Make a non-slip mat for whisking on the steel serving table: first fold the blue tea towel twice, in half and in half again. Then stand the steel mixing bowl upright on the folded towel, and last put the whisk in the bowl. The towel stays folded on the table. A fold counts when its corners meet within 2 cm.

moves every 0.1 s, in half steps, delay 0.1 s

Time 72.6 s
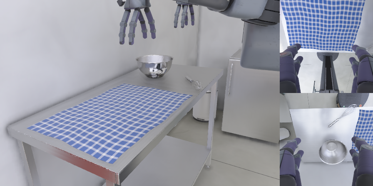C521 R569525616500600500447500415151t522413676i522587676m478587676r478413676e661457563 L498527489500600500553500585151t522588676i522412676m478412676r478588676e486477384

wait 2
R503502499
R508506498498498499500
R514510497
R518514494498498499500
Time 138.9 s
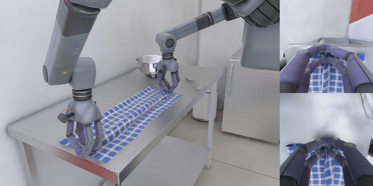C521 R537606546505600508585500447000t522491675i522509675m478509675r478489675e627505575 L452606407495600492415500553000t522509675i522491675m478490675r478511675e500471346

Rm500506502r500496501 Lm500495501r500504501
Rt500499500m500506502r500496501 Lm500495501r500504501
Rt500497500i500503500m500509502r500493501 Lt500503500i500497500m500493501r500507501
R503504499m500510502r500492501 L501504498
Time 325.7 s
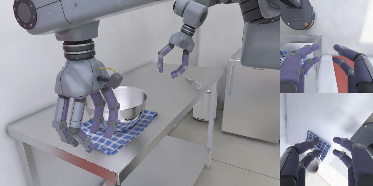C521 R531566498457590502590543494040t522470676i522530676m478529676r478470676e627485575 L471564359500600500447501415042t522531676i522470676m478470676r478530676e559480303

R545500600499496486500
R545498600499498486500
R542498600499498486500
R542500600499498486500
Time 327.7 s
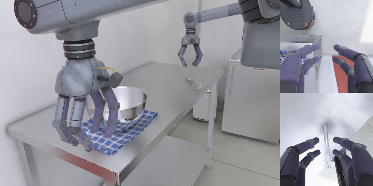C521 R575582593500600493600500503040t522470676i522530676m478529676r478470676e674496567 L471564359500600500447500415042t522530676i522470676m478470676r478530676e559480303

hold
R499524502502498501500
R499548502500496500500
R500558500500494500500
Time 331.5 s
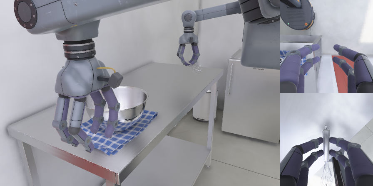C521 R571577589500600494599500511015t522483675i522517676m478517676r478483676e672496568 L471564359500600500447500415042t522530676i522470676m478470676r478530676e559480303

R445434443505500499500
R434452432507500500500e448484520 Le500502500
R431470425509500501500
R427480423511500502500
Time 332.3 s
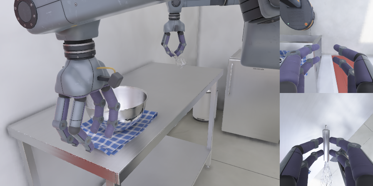C521 R543559560500600507599500510015t522483675i522517676m478517676r478483676e647490575 L471564359500600500447500415042t522530676i522470676m478470676r478530676e559480303

R427484423510500503500e402478499
R428484421511500502500e401478494
R429484424509500501500
R427484423508498502500
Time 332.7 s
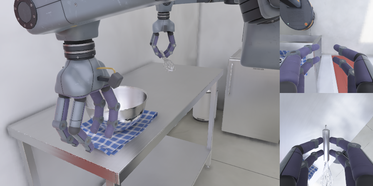C521 R527555543499599514599500510015t522483675i522517676m478517676r478483676e625485575 L471564359500600500447500415042t522530676i522470676m478470676r478530676e559480303

R427486423510498503500
R429486424511500502500
R427486423509500501500
R428486421508500502500e405482449
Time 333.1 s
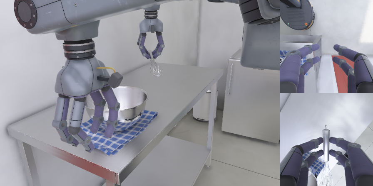C521 R508552525498597523599499510015t522483675i522517676m478517676r478483676e595481566 L471564359500600500447500415042t522530676i522470676m478470676r478530676e559480303

R428486421510500503500e406478438
R429484424510500503500
R429484424510498503500
R429484424510498503500
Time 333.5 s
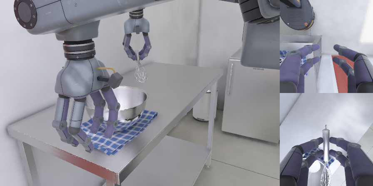C521 R492549508498595530599499510015t522483675i522517676m478517676r478483676e575478551 L471564359500600500447500415042t522530676i522470676m478470676r478530676e559480303

R429486424510500503500
R429488424510500503500
R436506428510500503500
R447530437508498502500
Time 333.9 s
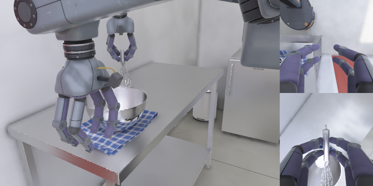C521 R478546493497593536599499510015t522483675i522517676m478517676r478483676e562477536 L471564359500600500447500415042t522530676i522470676m478470676r478530676e559480303

R468558460
R488576481
R500584493
R503578495499500502500
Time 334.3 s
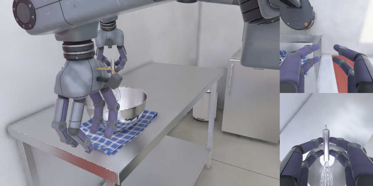C521 R470560483497592540599499511015t522483675i522517676m478517676r478483676e554485522 L471564359500600500447500415042t522530676i522470676m478470676r478530676e559480303

R503560495
R501544494
R500534496
R501528498
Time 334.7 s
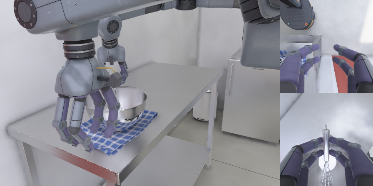C521 R470572481496592540599500511015t522483675i522517676m478517676r478483676e552490521 L471564359500600500447500415042t522530676i522470676m478470676r478530676e559480303

R502516501
hold
hold
hold
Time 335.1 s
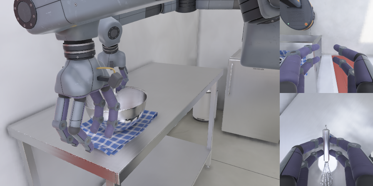C521 R470575481496592539599500511015t522483675i522517676m478517675r478483676e552491521 L471564359500600500447500415042t522530676i522470676m478470676r478530676e559480303

Rt500508497i500489496m500489496r500511496
Rt500503499i500496499m500496499r500504499
Rt500499500i500501500m500501500r500499500
Rt500498500i500502500m500502500r500498500
Rt500497500i500503500m500503500r500497500
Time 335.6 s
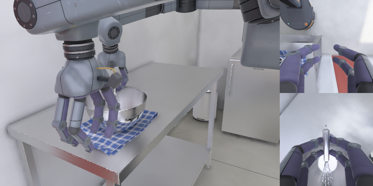C521 R470575481496592539599500511018t522482676i522519676m478518676r478481676e552491521 L471564359500600500447500415042t522530676i522470676m478470676r478530676e559480303

Rt500496500i500504500m500504500r500496500
Rt500490500i500511500m500511500r500489500
Rt500491500
hold
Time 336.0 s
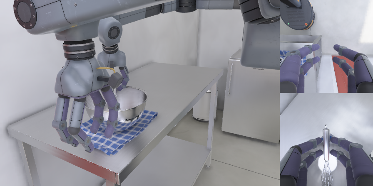C521 R470575481496592539599500511028t522476676i522524676m478523676r478476676e552491521 L471564359500600500447500415042t522530676i522470676m478470676r478530676e559480303

Rm500503500
R501496498t500499500
R502478492m500501500
R504456486
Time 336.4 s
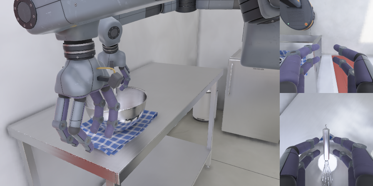C521 R470575481496592539599500511041t522470676i522530676m478530676r478470676e552491521 L471564359500600500447500415042t522530676i522470676m478470676r478530676e559480303

R506440483
R510430483
R525430485
R543434491
